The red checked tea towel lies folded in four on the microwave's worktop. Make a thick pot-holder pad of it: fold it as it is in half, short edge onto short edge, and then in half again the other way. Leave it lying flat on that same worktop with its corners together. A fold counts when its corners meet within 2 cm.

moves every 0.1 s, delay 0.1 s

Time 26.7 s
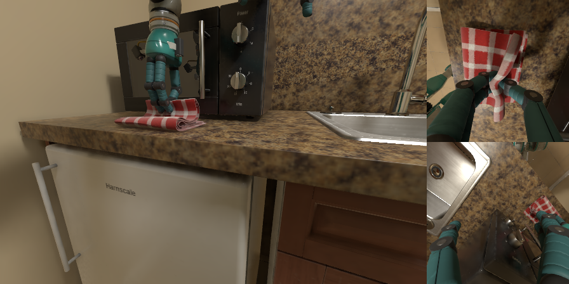C515 R531455343500600500408500461126t500425646i512574647m488574647e498420280 L474505346498600492537508592000t500509647i512495647m488494647e449452279

L501503502
hold
hold
hold
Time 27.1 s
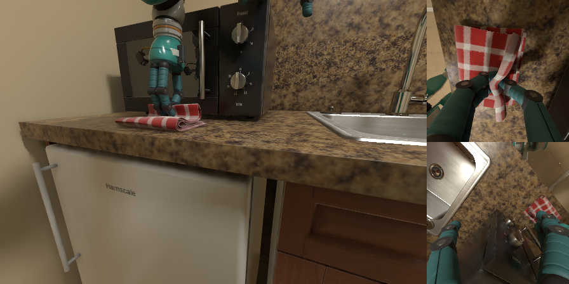C515 R531455343500600500408500461126t500425646i512574647m488574647e498420280 L475507347497600492538509592000t500509647i512495647m488494647e458456280

hold
L500500501t500491496i500506497m500506497
L501501503501499500500t500509500i500488501m500488501
L502501504502499500500t500529500i500472501m500472501
L502501504502500500500t500536500i500459499m500459499
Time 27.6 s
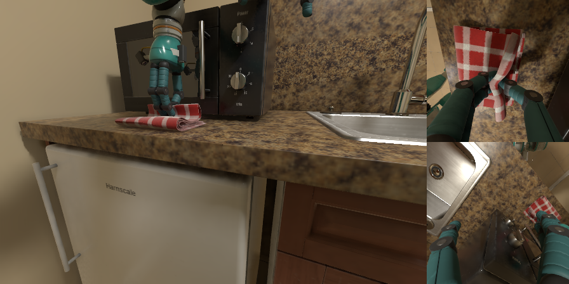C515 R531455343500600500408500461126t500425646i512574647m488574647e498420280 L475507347497600493537508593000t500509646i512493647m488493647e460457279

L501500503502500499500t500529500
L501501503502500499500t500520498i500478498m500478498
L501501504
L502501504501500499500
